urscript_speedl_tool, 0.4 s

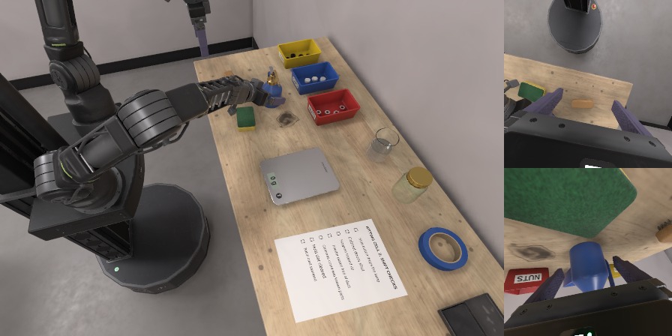R 56 704 780, 53 59 61, -76 0 65, 110. L -184 554 874, 0 100 0, -28 0 96, 110. Camera 1656, -1 84 54, 100 1 0

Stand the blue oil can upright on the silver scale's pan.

speedl(in_tool([-0.010, -0.001, 0.067, 0.01, 0.00, 0.00]), a=5) # right
rq_move(93) # right
speedl(in_tool([0.001, 0.000, 0.000, 0.00, 0.00, 0.00]), a=5) # left
rq_move(0) # left
